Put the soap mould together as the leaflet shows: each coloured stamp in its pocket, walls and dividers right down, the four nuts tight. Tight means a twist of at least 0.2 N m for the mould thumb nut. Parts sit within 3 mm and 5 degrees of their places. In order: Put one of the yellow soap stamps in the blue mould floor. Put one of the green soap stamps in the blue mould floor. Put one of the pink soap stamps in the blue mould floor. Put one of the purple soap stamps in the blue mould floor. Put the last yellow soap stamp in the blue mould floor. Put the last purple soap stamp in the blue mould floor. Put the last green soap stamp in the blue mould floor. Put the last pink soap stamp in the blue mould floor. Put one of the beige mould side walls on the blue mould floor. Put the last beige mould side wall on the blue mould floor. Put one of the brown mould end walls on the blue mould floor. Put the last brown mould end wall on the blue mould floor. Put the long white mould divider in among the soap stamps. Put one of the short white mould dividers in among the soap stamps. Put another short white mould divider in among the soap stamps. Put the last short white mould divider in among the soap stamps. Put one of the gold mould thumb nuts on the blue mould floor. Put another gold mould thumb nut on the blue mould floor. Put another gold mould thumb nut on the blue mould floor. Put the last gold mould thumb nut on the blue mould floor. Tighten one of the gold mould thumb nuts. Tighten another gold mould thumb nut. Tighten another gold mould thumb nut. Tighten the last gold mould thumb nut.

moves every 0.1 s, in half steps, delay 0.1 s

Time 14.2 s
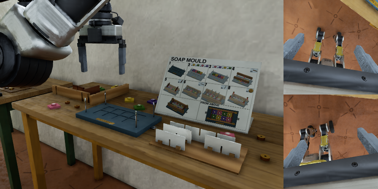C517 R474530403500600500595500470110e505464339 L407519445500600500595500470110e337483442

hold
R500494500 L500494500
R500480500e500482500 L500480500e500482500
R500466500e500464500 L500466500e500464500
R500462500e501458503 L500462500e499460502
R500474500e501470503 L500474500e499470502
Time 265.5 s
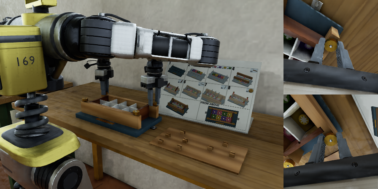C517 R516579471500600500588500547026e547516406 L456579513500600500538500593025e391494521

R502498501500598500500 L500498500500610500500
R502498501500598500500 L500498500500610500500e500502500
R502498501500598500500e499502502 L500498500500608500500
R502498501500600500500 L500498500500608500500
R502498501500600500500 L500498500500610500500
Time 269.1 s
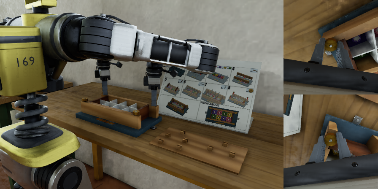C517 R516579471500600500494500400025e546520406 L456579513500600500525500403025e390496522

hold
L503500499500518500500
L503500499500534500500
L501500498500530500500
hold
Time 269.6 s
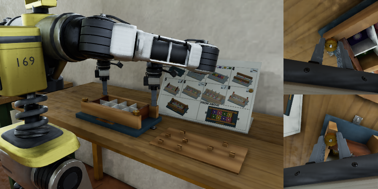C517 R516579471500600500493500400025e546520406 L456579513500600500512500401025e390496522

hold
R500502500500502500515 L500500500500504500514
R500502500500502500513 L500500500500502500513
R500500500
L500500500
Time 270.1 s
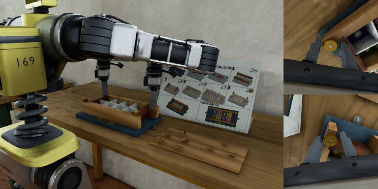C517 R516579471500600500492500400038e546521406 L456579513500600500508500400038e390496522

R500496500 L500498500
R500482500 L500484500
R503466499500496500500 L497464501
R510450484500478500500 L480448503500492500500
R516442468500458500500 L462442505500482500500
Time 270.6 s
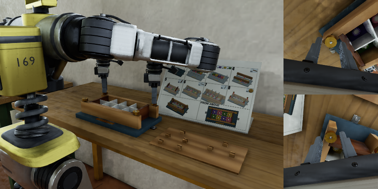C517 R517573470500600500499500400038e547518404 L455573513500600500510500401038e387493521

R522446457500446500500 L451448506500476500500
R525458454498442499500 L451458506500476500500
R521472465498454499500 L462472505499482502500
R513482477500468500500 L473482503499488502500
R509484480499472502500 L477486504500490500500
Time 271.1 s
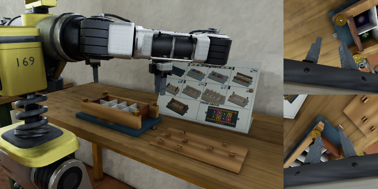C517 R522563461500600500538500408038e550513395 L445563515500600500527500404038e376490520

R513482475500468500500 L473482505500488500500
R519474465500454500500 L460474505500482500500e458488487
R525468456498444499500 L451468506500478500500
R523472461498448499500 L456472505500480500500
R515482471500462500500 L466482505499484502500
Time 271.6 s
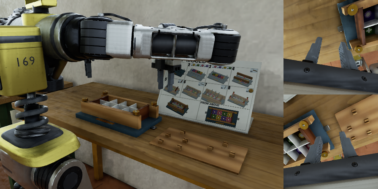C517 R526556452500600500571500429038e551510386 L435556516500600500541500409038e365488517

R508492484500480500500 L483492505
R504498495
L500500500500500500500
hold
R500500500
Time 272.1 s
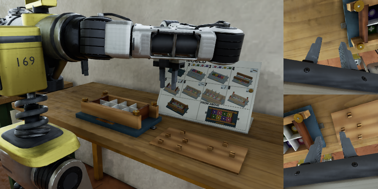C517 R528555449500600500579500439038e551509381 L432555517500600500546500411038e361488516

hold
hold
hold
R500500500500498500500
hold
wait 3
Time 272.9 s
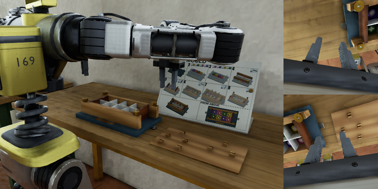C517 R528555449500600500580500440038e551509382 L432555517500600500546500411038e361488515

hold
hold
hold
hold
hold
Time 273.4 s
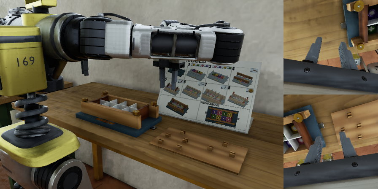C517 R528555449500600500580500440038e551509382 L432555517500600500546500411038e361488516

done
